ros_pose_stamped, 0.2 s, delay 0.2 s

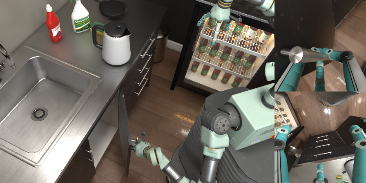R 452 30 1133, 0 0 -100, 0 100 0, 142, tips 0 -82 147, 71 41 147, -71 41 147. L 218 500 603, 66 23 -71, 36 -93 3, 0, tips 0 14 145, 5 5 143, -2 -2 144. Camera -289 754 1921, 53 -25 -81, -34 -94 7
right_pose: {position: {x: 0.4523, y: 0.0300, z: 1.1332}, orientation: {x: 0.000, y: -1.000, z: 0.001, w: 0.002}}
right_gripper: {position: 0.1421}
right_thumb: {thumb_x: 0.0000, thumb_y: -0.0818, thumb_z: 0.1467}
right_index: {index_x: 0.0707, index_y: 0.0407, index_z: 0.1467}
right_middle: {middle_x: -0.0707, middle_y: 0.0407, middle_z: 0.1467}
left_pose: {position: {x: 0.2179, y: 0.4998, z: 0.6033}, orientation: {x: -0.909, y: -0.175, z: -0.374, w: 0.055}}
left_gripper: {position: 0.0000}
left_thumb: {thumb_x: 0.0000, thumb_y: 0.0136, thumb_z: 0.1453}
left_index: {index_x: 0.0047, index_y: 0.0049, index_z: 0.1430}
left_middle: {middle_x: -0.0021, middle_y: -0.0022, middle_z: 0.1437}

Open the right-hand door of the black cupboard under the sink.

right_pose: {position: {x: 0.4514, y: 0.0299, z: 1.1341}, orientation: {x: 0.000, y: -1.000, z: 0.000, w: 0.001}}
left_pose: {position: {x: 0.2117, y: 0.4859, z: 0.6027}, orientation: {x: -0.914, y: -0.155, z: -0.372, w: 0.044}}
left_gripper: {position: 0.0211}
left_thumb: {thumb_x: 0.0000, thumb_y: -0.0070, thumb_z: 0.1324}
left_index: {index_x: -0.0214, index_y: 0.0122, index_z: 0.1224}
left_middle: {middle_x: 0.0207, middle_y: 0.0123, middle_z: 0.1222}
